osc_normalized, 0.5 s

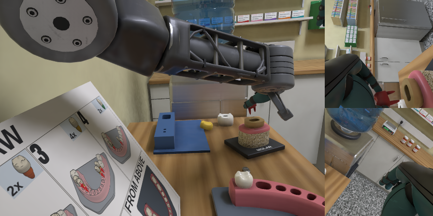R 590 -160 344, 0 0 -100, 100 0 0, 96, tips 15 -12 123, 21 106 124, 4 106 125, -13 107 122. L 584 36 143, 71 32 -63, -53 83 -17, 14, tips 16 -27 124, 15 -67 126, 6 -45 64, -10 -42 57. Base. Camera -13 237 323, 95 9 -29, 7 -99 -8

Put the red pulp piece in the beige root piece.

[0.000, 0.000, 0.000, 0.000, 0.000, 0.000, -1.00, 0.000, 0.000, 0.000, 0.000, 0.000, 0.000, 0.000, 0.000, 0.000, 0.000, 0.000, 0.000, -0.012, -0.056, -0.057, 0.256, -0.009, -0.230, 1.00, -0.007, -0.004, 0.003, 0.000, 0.000, 0.000, 0.000, 0.000, 0.000, 0.000, 0.000, 0.000, 0.000, 0.000, 0.000]
